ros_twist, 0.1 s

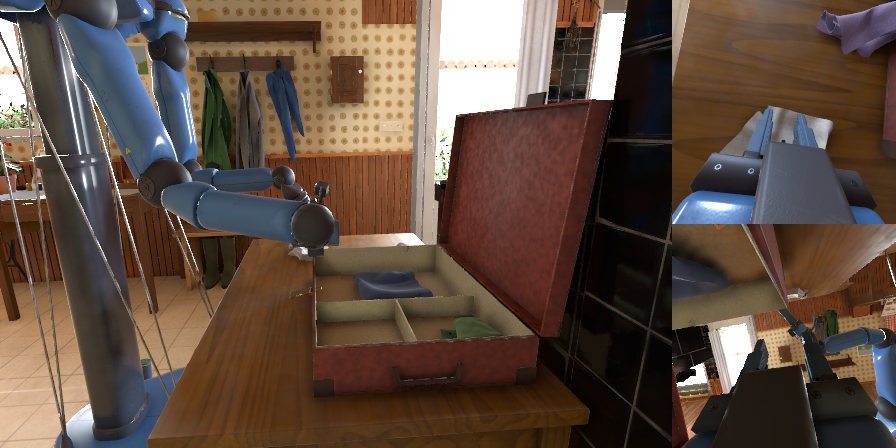R 504 -200 149, 2 93 -38, -100 3 0, 50. L 525 139 62, 55 -1 -84, -2 -100 0, 32. Base. Camera 505 -1019 388, 5 97 -24, 100 -6 -2

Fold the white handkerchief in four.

right_twist: {linear: {x: 0.000, y: 0.000, z: 0.000}, angular: {x: 0.00, y: 0.00, z: 0.00}}
right_gripper: {position: 0.050}
left_twist: {linear: {x: 0.002, y: -0.001, z: -0.004}, angular: {x: 0.00, y: 0.00, z: 0.00}}
left_gripper: {position: 0.032}
cmd_vel: {linear: {x: 0.000, y: 0.000}, angular: {z: 0.00}}
